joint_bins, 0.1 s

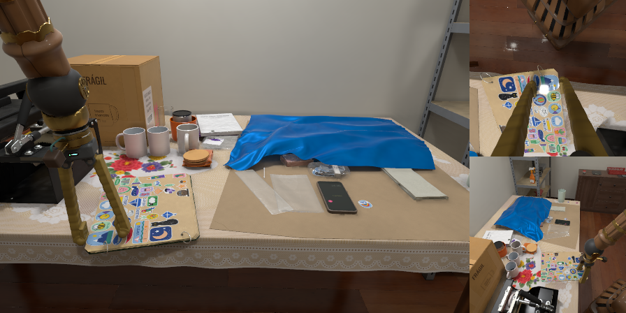R joints -41 17 141 -11 21 -6, 420 320 23, 6 -4 -100, -84 53 -8, 67. Camera 244 -287 462, 64 65 -41, 72 -70 1

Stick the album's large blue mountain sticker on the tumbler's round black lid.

130 128 127 135 129 119 114
